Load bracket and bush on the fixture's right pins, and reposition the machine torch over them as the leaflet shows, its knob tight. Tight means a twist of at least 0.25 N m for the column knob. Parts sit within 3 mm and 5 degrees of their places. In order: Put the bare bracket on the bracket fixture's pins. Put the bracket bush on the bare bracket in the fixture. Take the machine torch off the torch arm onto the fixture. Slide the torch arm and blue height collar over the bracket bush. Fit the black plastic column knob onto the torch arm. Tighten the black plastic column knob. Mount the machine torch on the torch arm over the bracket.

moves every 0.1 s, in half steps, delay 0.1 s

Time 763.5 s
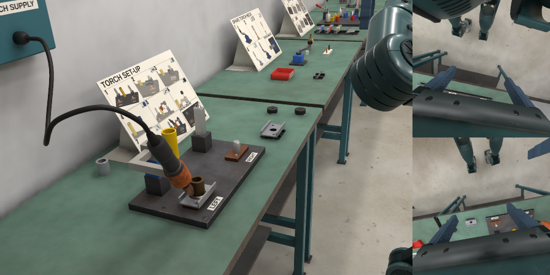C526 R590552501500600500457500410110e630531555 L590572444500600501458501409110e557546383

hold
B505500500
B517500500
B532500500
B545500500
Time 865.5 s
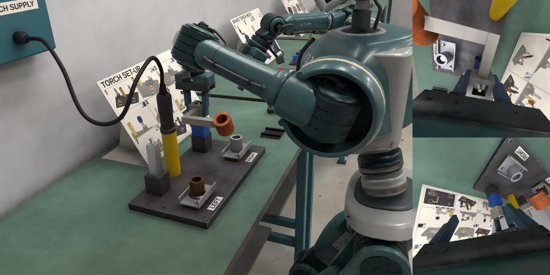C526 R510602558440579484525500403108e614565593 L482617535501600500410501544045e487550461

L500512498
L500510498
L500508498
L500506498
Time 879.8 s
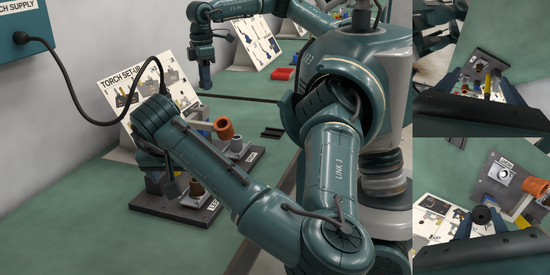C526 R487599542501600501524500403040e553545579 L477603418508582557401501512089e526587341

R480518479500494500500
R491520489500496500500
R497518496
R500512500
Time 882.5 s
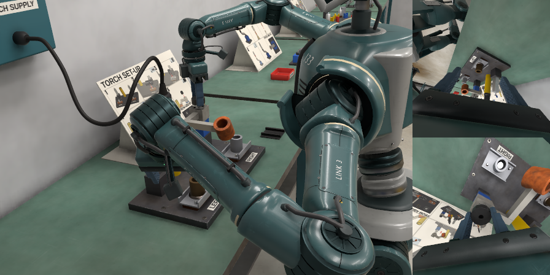C526 R482609536500600500525500403040e546549576 L477603418508582557401501512089e526587341

R500502500500524500500
R500502500500528500500e500492498
R500502500500530500500
R498502500500528500500
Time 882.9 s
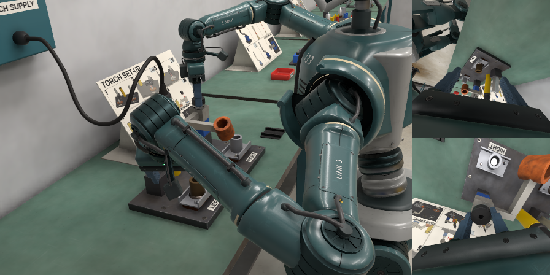C526 R482609537500600500503500400040e546548576 L477603418508582557401501512089e526587341

R500502500500526500500
R498500500500522502500
R498502500500516500500
R498502500500510500500
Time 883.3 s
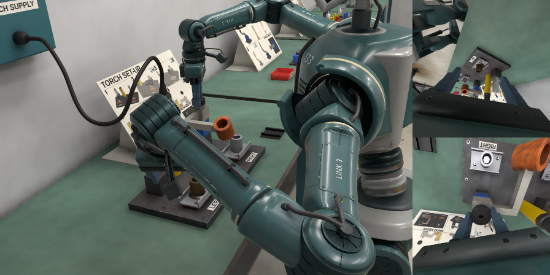C526 R482609537501600500486501401040e546548576 L477603418508582557401501512089e526587341

hold
hold
R498502498500516502500
R498502498500536502500
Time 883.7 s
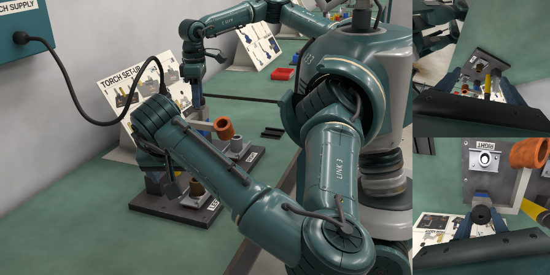C526 R482609537500600500483501401040e546548576 L477603418508582557401501512089e526587341

R498502498500556500500e501488494
R498504498500572500500
R498504498500578500500
R498504498500580500500
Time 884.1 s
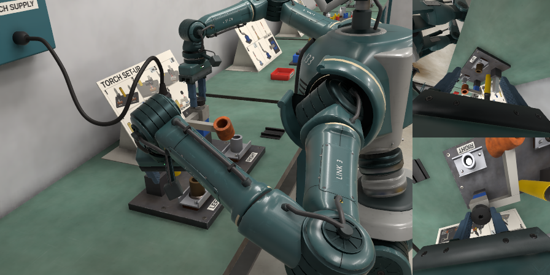C526 R482609537500600500441501419040e547546575 L477603418507582557401501512089e526587341

R498504498500580500500e501486494
R498504498500578500500
R498504498500578500500
R498504498500578500500
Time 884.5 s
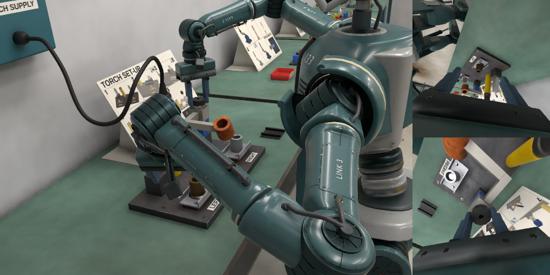C526 R482609538501600500404501473040e547543574 L477603418508582557401501512089e526587341

R498504498500580500500e499484490
R498506498500580500500
R496506498500580500500
R496506498500578500500
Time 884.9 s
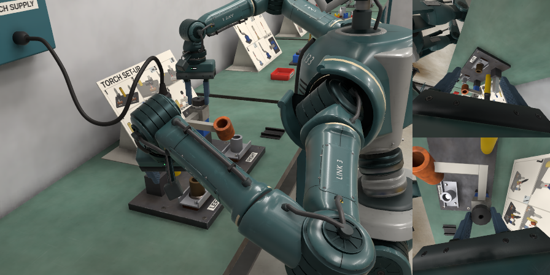C526 R483609538501600500403501525040e547540572 L477603418508582557401501512089e526587341

R496506498500580500500e499482488
R496506498500576500500
R496506498500562500500
R496504498500546502500
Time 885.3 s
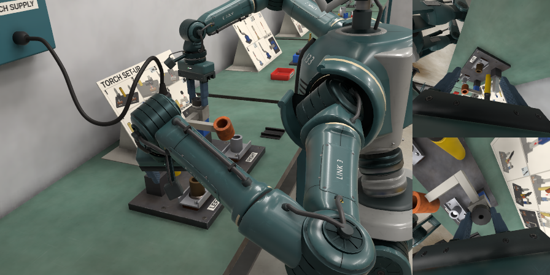C526 R483609538500600500436501577040e547536570 L477603418507582557401501512089e526587341

R496504498500524502500
R496504498500508500500
hold
hold
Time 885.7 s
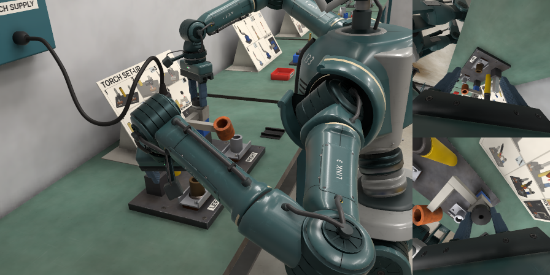C526 R483610538500600500445500584040e548536570 L477603418507582557401501512089e526587341

R496504498500518500500
R494504497500538502500
R494504497500560502500
R494504497500578500500e498482484
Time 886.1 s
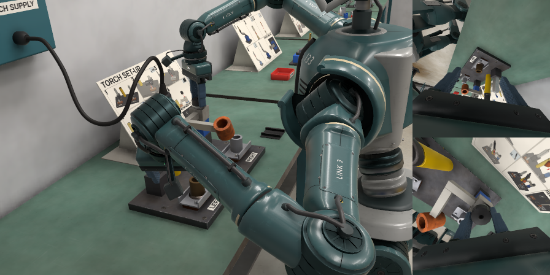C526 R484610537500600500469500595040e548534569 L477603418507582557401501512089e526587341

R494504497500586500500
R494504499500586502500e498498498
R494504499500588502500
R494504499500586502500e498504502
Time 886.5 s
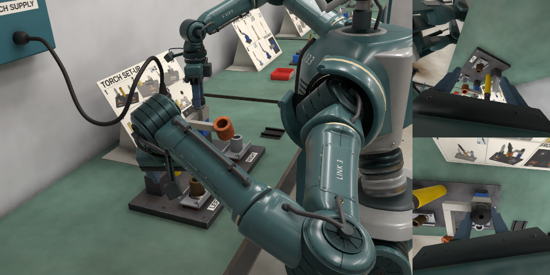C526 R484610537500600499533501594040e548532567 L477603418507582557401501512089e526587341

R494504499502588502500
R494504499500588500500e498502500
R494504499500588500500e498504502
R494504499500586500500
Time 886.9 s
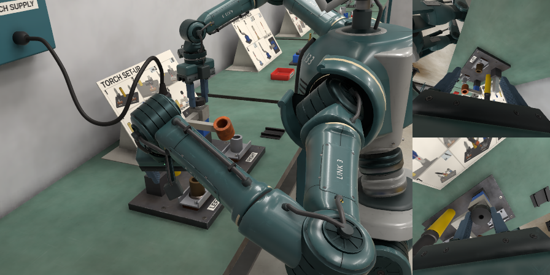C526 R484610536500600500584500554040e547532567 L477603418507582557401501512089e526587341

R494504499500586502500e498504500
R496504502500586500500
R496504502500586500500e498504502
R496504502502588500500
